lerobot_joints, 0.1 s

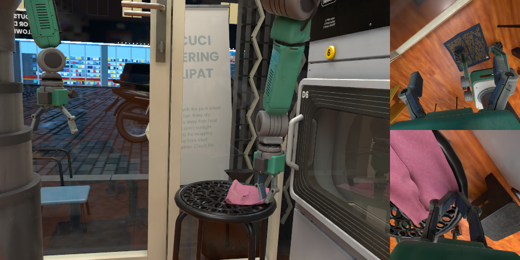R joints 80 35 23 69 -56 -22 54, 460 -481 477, 0 0 -100, -62 -78 0, 3. L joints 110 -9 10 102 -36 -10 48, 441 172 630, 0 0 -100, 0 -100 0, 116. Torso joints 230. Base. Camera -419 -417 811, 97 17 -16, 18 -98 4
{"right_j1.pos": 80.5, "right_j2.pos": 35.4, "right_j3.pos": 23.2, "right_j4.pos": 69.0, "right_j5.pos": -55.6, "right_j6.pos": -21.6, "right_j7.pos": 53.9, "right_grip.pos": 3, "left_j1.pos": 110.0, "left_j2.pos": -9.5, "left_j3.pos": 9.7, "left_j4.pos": 101.5, "left_j5.pos": -36.0, "left_j6.pos": -10.0, "left_j7.pos": 47.8, "left_grip.pos": 100, "t1.pos": 230.3, "forward.pos": 0.0, "left.pos": 0.0, "turn_left.pos": 0.0}

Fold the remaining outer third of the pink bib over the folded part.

{"right_j1.pos": 78.8, "right_j2.pos": 38.0, "right_j3.pos": 29.3, "right_j4.pos": 68.8, "right_j5.pos": -64.5, "right_j6.pos": -25.5, "right_j7.pos": 58.6, "right_grip.pos": 0, "left_j1.pos": 110.0, "left_j2.pos": -9.5, "left_j3.pos": 9.7, "left_j4.pos": 101.5, "left_j5.pos": -36.0, "left_j6.pos": -10.1, "left_j7.pos": 47.8, "left_grip.pos": 100, "t1.pos": 230.1, "forward.pos": 0.0, "left.pos": 0.2, "turn_left.pos": 0.0}
